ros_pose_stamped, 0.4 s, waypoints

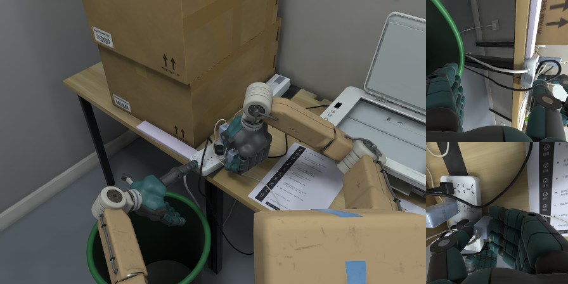R 514 -427 800, 18 -1 -98, -97 17 -18, 23, tips 0 -55 181, 43 -6 174, 14 -6 174, -14 -6 174, -43 -6 174. L 623 -265 718, -11 -85 -52, -6 -51 86, 156, tips 0 96 180, 43 -93 183, 14 -93 183, -14 -93 183, -43 -93 183. Camera 67 213 1632, 47 -54 -69, -76 -65 -1
right_pose: {position: {x: 0.5143, y: -0.4266, z: 0.8002}, orientation: {x: -0.639, y: 0.764, z: -0.062, w: 0.066}}
right_gripper: {position: 0.0232}
right_thumb: {thumb_x: 0.0000, thumb_y: -0.0552, thumb_z: 0.1811}
right_index: {index_x: 0.0427, index_y: -0.0062, index_z: 0.1742}
right_middle: {middle_x: 0.0142, middle_y: -0.0061, middle_z: 0.1743}
right_ring: {ring_x: -0.0142, ring_y: -0.0062, ring_z: 0.1743}
right_little: {little_x: -0.0427, little_y: -0.0063, little_z: 0.1742}
left_pose: {position: {x: 0.6233, y: -0.2648, z: 0.7183}, orientation: {x: 0.869, y: -0.054, z: -0.032, w: 0.491}}
left_gripper: {position: 0.1564}
left_thumb: {thumb_x: 0.0000, thumb_y: 0.0962, thumb_z: 0.1803}
left_index: {index_x: 0.0427, index_y: -0.0934, index_z: 0.1834}
left_middle: {middle_x: 0.0142, middle_y: -0.0934, middle_z: 0.1834}
left_ring: {ring_x: -0.0142, ring_y: -0.0934, ring_z: 0.1834}
left_little: {little_x: -0.0427, little_y: -0.0934, little_z: 0.1834}

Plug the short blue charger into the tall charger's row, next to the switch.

right_pose: {position: {x: 0.5163, y: -0.4070, z: 0.8486}, orientation: {x: -0.631, y: 0.764, z: -0.080, w: 0.110}}
right_gripper: {position: 0.0084}
right_thumb: {thumb_x: 0.0000, thumb_y: -0.0297, thumb_z: 0.1786}
right_index: {index_x: 0.0427, index_y: -0.0173, index_z: 0.1668}
right_middle: {middle_x: 0.0142, middle_y: -0.0173, middle_z: 0.1668}
right_ring: {ring_x: -0.0142, ring_y: -0.0173, ring_z: 0.1668}
right_little: {little_x: -0.0427, little_y: -0.0167, little_z: 0.1674}
left_pose: {position: {x: 0.6262, y: -0.2712, z: 0.7175}, orientation: {x: 0.868, y: -0.070, z: -0.042, w: 0.490}}
left_thumb: {thumb_x: 0.0000, thumb_y: 0.0958, thumb_z: 0.1799}
